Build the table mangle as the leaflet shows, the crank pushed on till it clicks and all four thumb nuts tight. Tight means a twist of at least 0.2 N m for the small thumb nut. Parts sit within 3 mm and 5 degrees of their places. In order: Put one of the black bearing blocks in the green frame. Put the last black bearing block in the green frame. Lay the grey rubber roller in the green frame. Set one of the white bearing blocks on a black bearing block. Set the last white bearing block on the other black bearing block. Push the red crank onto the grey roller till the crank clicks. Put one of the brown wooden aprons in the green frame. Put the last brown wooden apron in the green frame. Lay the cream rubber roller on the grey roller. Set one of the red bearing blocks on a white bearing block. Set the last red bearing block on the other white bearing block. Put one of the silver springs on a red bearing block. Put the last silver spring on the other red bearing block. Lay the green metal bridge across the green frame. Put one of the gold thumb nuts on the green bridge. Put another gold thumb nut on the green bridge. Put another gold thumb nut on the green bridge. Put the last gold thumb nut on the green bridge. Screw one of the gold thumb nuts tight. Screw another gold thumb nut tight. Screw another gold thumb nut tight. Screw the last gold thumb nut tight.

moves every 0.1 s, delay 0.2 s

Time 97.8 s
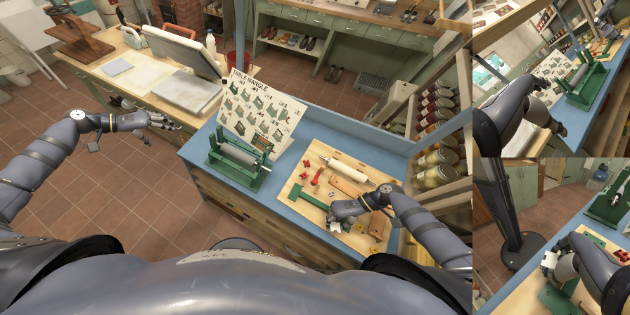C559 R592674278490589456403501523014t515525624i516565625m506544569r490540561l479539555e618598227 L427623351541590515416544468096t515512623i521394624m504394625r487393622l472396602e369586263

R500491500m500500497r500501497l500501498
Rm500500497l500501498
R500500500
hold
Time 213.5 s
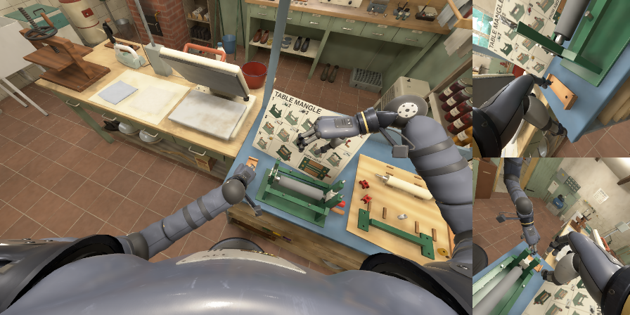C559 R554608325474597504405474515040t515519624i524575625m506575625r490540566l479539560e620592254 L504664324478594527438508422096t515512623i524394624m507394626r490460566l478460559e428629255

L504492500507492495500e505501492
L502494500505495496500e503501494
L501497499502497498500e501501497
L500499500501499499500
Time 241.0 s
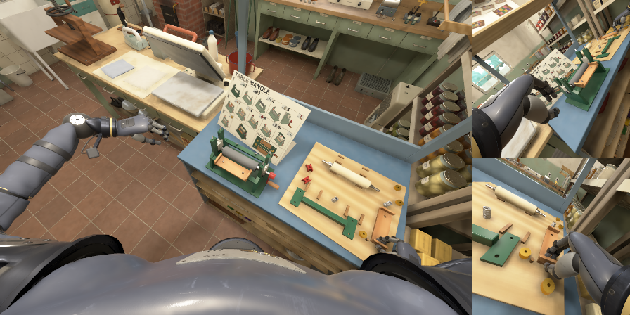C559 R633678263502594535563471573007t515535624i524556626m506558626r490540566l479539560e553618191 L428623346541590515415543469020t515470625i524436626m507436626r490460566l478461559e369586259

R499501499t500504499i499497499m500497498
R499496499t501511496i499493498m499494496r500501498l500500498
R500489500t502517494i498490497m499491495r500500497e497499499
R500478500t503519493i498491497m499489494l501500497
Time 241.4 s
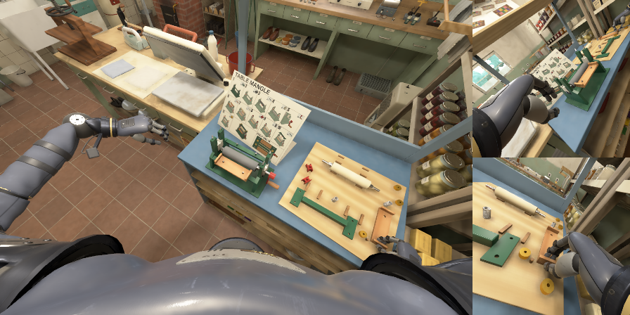C559 R633678263502594535563472573005t515536625i524556625m507557626r490540566l479539559e553618190 L428623346541590515415543469020t515470625i524436626m507436626r490460566l478461559e369586259

R499471500t502512496i499494498m499492496r500500497
R500472499t502514495i498492497m499492496r500500497l501501497
R500478500t502516494m499491496
R501488501t501514495m500492496r500500497l500500498
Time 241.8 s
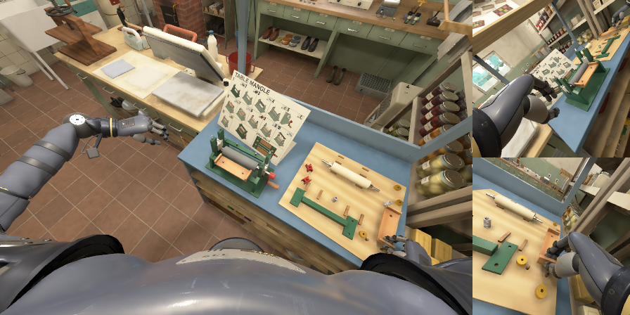C559 R633667262502594535563472573004t515537624i524556626m506556625r490540562l479539556e552616187 L428623347541590515415543469020t515470625i524436626m507436626r490460566l478461559e369587259

R501496500t501512496i499493497m500493497r500500497l500500498
Rl500500498
Rr499501497l500501498
R499501500
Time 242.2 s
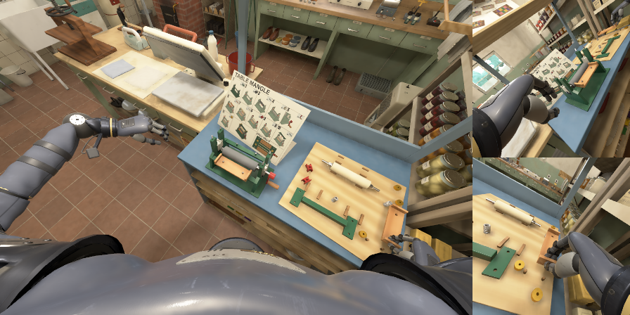C559 R633664263502594535563472573004t515537624i524556625m507556626r491540559l479540553e552615186 L428623346541590515415543469020t515470625i524436626m507436626r490460566l478461559e369587259

R498508502502500500500
R497515503504499501500r500501499l500501499
R496520504504499501500
R496521504504499501500
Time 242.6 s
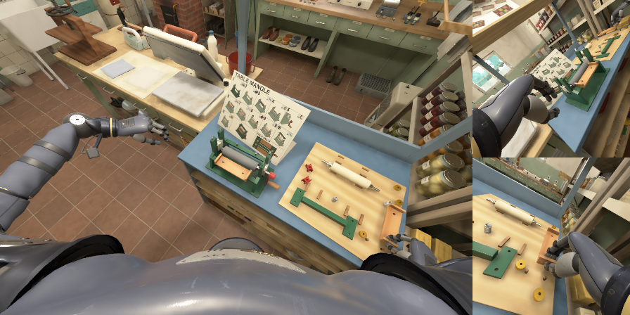C559 R632667263501593537562470572004t515537624i524556625m507556626r490541557l478541552e552616187 L428623347541590515415543469020t515470625i524436626m507436626r490460566l478461559e369587259

R497518503r500502499
R499515501501500500500
R500512500
R500509500
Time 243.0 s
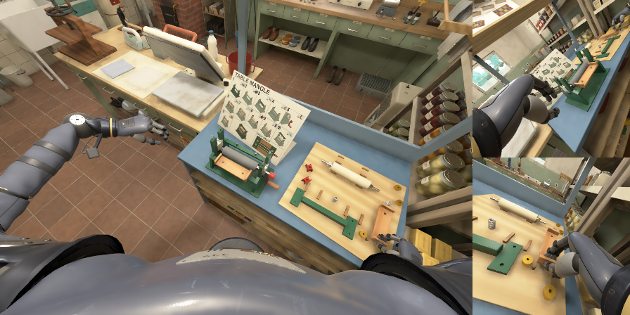C559 R631675265500591541562468572004t515537624i524556625m507556626r490543556l478542551e552618190 L428623346541590515415543469020t515470625i524436626m507436626r490460566l478461559e369587259

R500505500
hold
hold
Rt501509497i499495498m499495497
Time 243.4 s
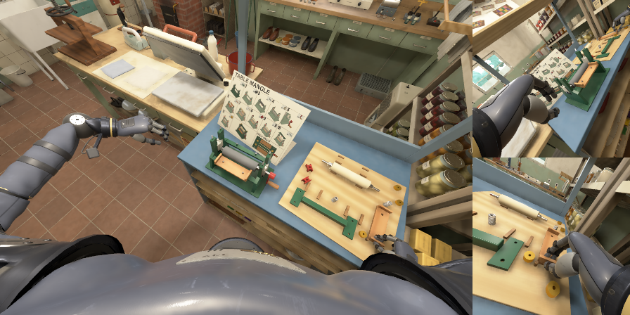C559 R631678265500591541562468571004t515537624i524556625m507556626r490543556l478542551e552619192 L428623346541590515415543469020t515470625i524436626m507436626r490460566l478461559e369587259

Rt500503499i500498499m500498499
Rt500499500i500501500m500501500
Rt500498500i500502500m500502500
Rt500497500i500503500m500504500
Rt500496500i500504500m500504500
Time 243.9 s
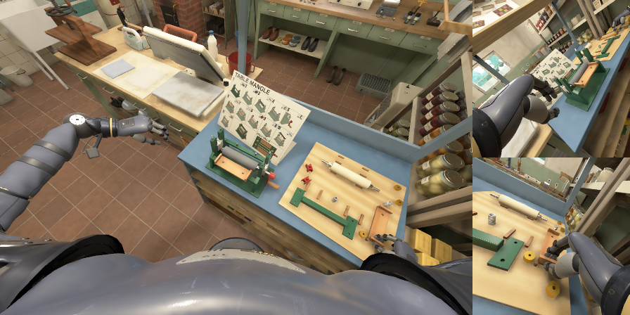C559 R631678265500591541562468571007t515535624i524558625m507557626r490543556l478542551e552619192 L428623347541590515415543469020t515470625i524436626m507436626r490460566l478461559e369587259

Rt500494500i500506500m500507500r500498504l500499501
Rt500496500m500505500r500499503l501498505
Rr500498507l500499504
Rr500500504l500499503
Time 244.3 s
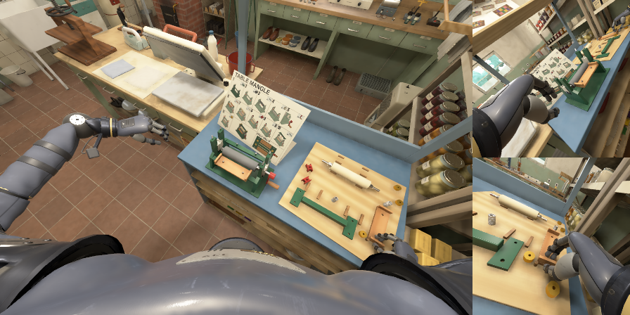C559 R631678265500591541562468571019t515530624i524563625m507564626r490542558l478540553e552619192 L428623347541590515415543469020t515470625i524436626m507436626r490460566l478461559e369587259

R500500500500500499500r500500504l500500502
R501500499497501496500r500500502e500497495
R502500498494501493500r500500502l500500502e502493489
R502501498493501491500r500500502e503492488
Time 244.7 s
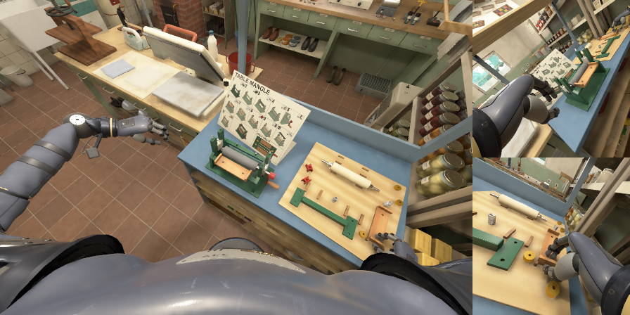C559 R631678265502592539562468572020t515529624i524564625m507565626r490541563l478540556e552618191 L428623346541590515415543469020t515470625i524436626m507436626r490460566l478461559e369587259

R502502498494501491500r500500502l500500502e503493490
R502501499496501494500r500499501
Rr500499501
Rl501500501
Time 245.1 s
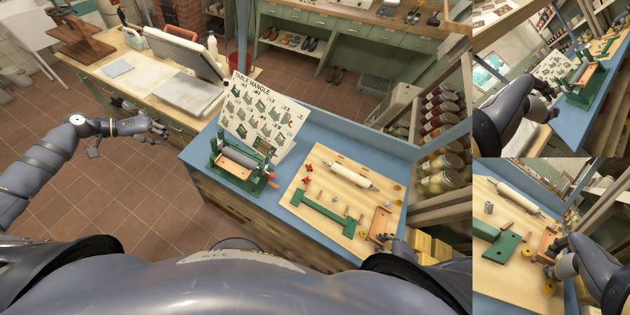C559 R633679263514594531559467574020t515529624i524564625m507565626r490541566l478540558e553615187 L428623347541590515415543469020t515470625i524436626m507436626r490460566l478461559e369587259

hold
Rl501499501
R499501499e504497495
R498502499e506495493
R498502499
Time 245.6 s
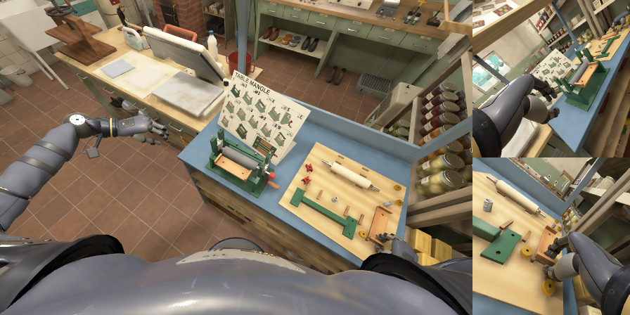C559 R633679264514594531559467574020t515529624i524564625m507565626r490540566l479539560e553615186 L428623347541590515415543469020t515470625i524436626m507436626r490460566l478461559e369587259

hold
hold
Rt500498501
Rt500502501i500496500m499495500
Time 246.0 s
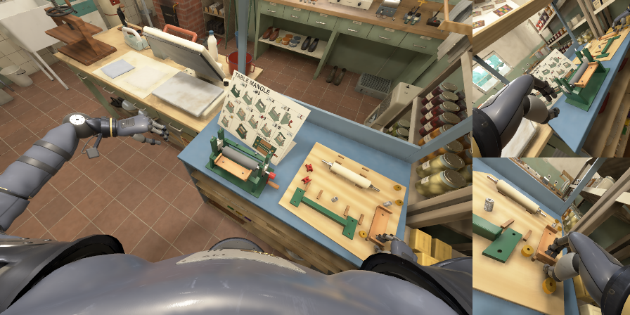C559 R632679263514594531559467574019t515531624i524564625m507565626r490540566l479539560e554614185 L428623347541590515415543469020t515470625i524436626m507436626r490460566l478461559e369586259

Rt500503501i500495500m499494500
Rt500504500i500495500m500494500
Rt500505500i500494500m500494500
Rt500506500i499494500m500500499
Rt500505500i499496500
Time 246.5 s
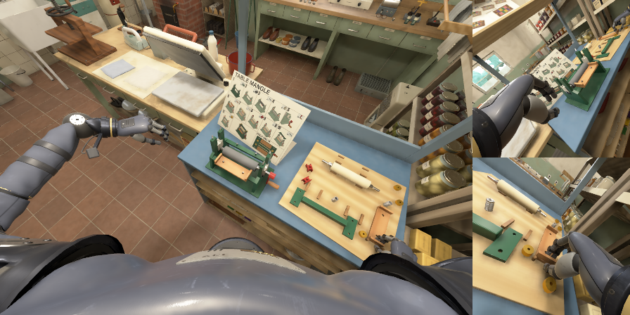C559 R632679263514594531559467574010t515534625i524560626m506559626r490540566l479539560e554614185 L428623347541590515415543469020t515470625i524436626m507436626r490460566l478461559e369587259

Rt500503499i499497499m500497499
Rt501509496i499493497m500493498r500500498l500501498
Rt502515494i498490496m500489497r500500497l500500497
Rt502518493i498489496m499490496
R500500500r500500497l501500497
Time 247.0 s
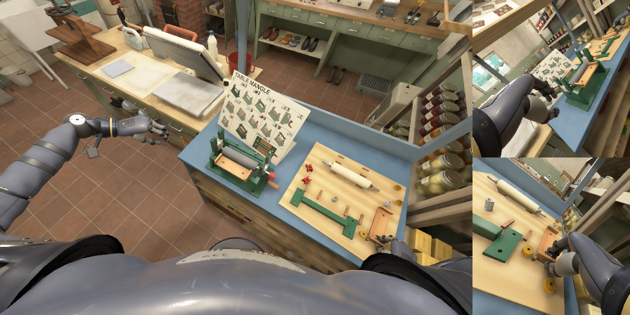C559 R632679263514594531559467574005t515538624i524557626m506558625r490540565l479539559e554614185 L428623347541590515415543469020t515470625i524436626m507436626r490460566l478461559e369587259

R500495500t502518493m499491496r500500497
R500488500l501501498e503494492
R500477500r500500497l500500498e504490488
R500470500
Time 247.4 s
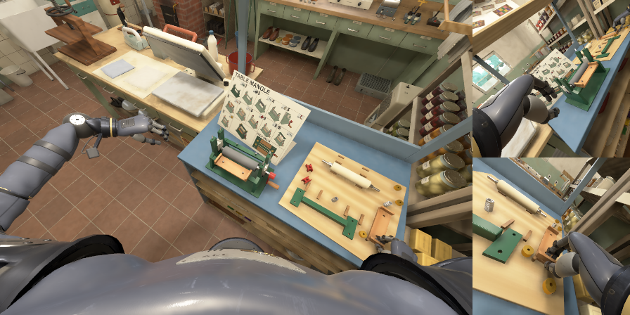C559 R632677263514594530559467574004t515538624i524557626m506556625r490540561l479539555e554613184 L428623346541590515415543469020t515470625i524436626m507436626r490460566l478461559e369587259

R500472500r500500497l500500498
R500478500
R500488500
Rr499501498l500501499
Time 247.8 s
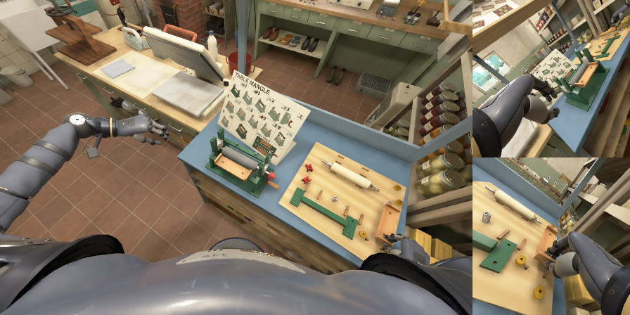C559 R632666263514594530559467574003t515538624i524557626m506557625r491540559l479540553e553611181 L428623347541590515415543469020t515470625i524436626m507436626r490460566l478461559e369587259

hold
hold
R495491511500495500500r500502499l500501499
R490482523500490500500
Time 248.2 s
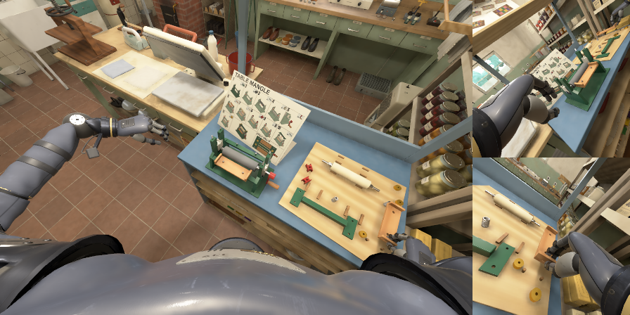C559 R632664263514594530559467574003t515538624i524557626m506557625r490541557l479541552e553611181 L428623347541590515415543469020t515470625i524436626m507436626r490460566l478461559e369586259

R487476533501487500500
R485473538501484500500e531496500
R483471540500483500500e541492499
R482471540500483500500e541494505
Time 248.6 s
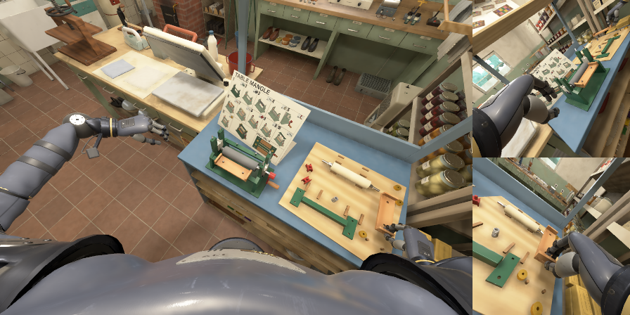C559 R628656274509594533547467582003t515538624i524557626m506557625r490542556l478541551e562610181 L428623347541590515415543469020t515470625i524436626m507436626r490460566l478461559e369586259

R480472540501483500500e536499512
R477473540501483500500e534501517
R474475538501483499500e533502520
R471477537501483500500e531502523
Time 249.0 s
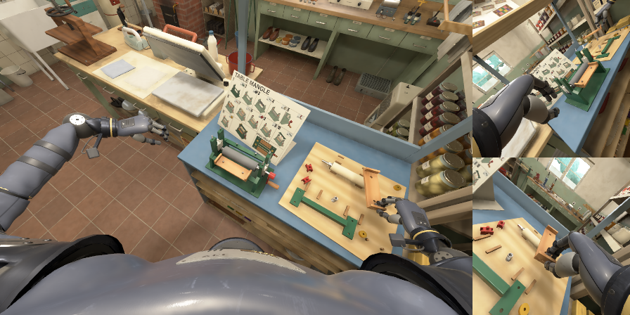C559 R620645290502594534527467591003t515538624i524557626m506557625r490542556l478541551e575609183 L428623347541590515415543469020t515470625i524436626m507436626r490460566l478461559e369587259

R467480536501484500500
R465482535501484500500
R462484533500485500500 L500500500
R460486532500486500500
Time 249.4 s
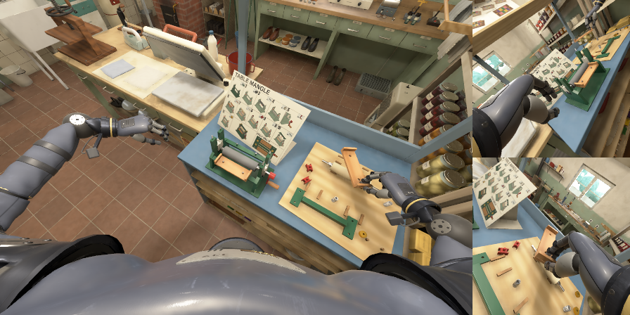C559 R605634309493594534499466594003t515538624i524557626m506557625r490542556l478541551e591610196 L428623347541590515415543469020t515470625i524436626m507436626r490460566l478461559e369587259

R459487531501485500500
R459488530501485500500
R459490530501485500500e511506542
R458492530501485500500e507506545
